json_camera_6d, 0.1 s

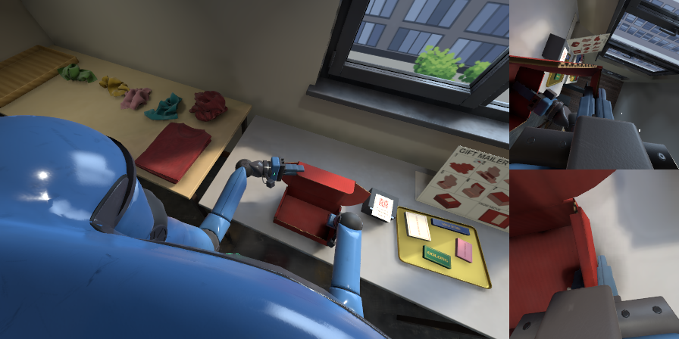R 357 252 881, 12 30 95, 91 35 -23, 13. L 183 2 778, 100 3 8, 8 -66 -74, 6. Base. Camera 1662, 0 -53 -85
{"right": {"position": [0.357, 0.252, 0.881], "rotation": [0.396, -0.889, 0.230, 0.910, 0.346, -0.228], "gripper": 0.013}, "left": {"position": [0.183, 0.002, 0.778], "rotation": [-0.032, -0.748, 0.663, 0.078, -0.664, -0.744], "gripper": 0.006}, "base": [0.000, 0.000, 0.000]}

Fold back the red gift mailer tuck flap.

{"right": {"position": [0.358, 0.257, 0.890], "rotation": [0.397, -0.886, 0.238, 0.909, 0.345, -0.233], "gripper": 0.000}, "left": {"position": [0.186, -0.003, 0.776], "rotation": [-0.044, -0.662, 0.748, 0.129, -0.746, -0.653], "gripper": 0.000}, "base": [0.000, 0.000, 0.000]}
